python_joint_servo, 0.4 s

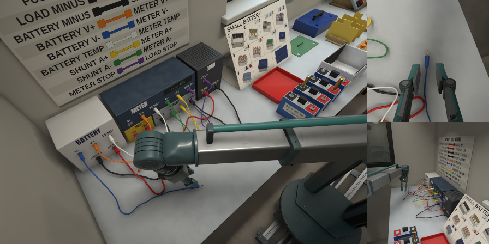R joints 35 91 169 169 -4 -113 166, 621 -425 108, -34 16 -92, 38 93 2, 26. Torso joints 680. Base. Camera 753 -233 700, -33 -51 -80, -79 61 -6
arm.servo_j([0.618, 1.581, 0.169, 0.169, -0.072, -1.965, 2.893])
arm.gripper.move(0.026)
torso.move(0.680)
base.move(0.000, 0.000, 0.000)

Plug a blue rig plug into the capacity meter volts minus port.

arm.servo_j([0.616, 1.537, 0.168, 0.167, -0.083, -1.918, 2.890])
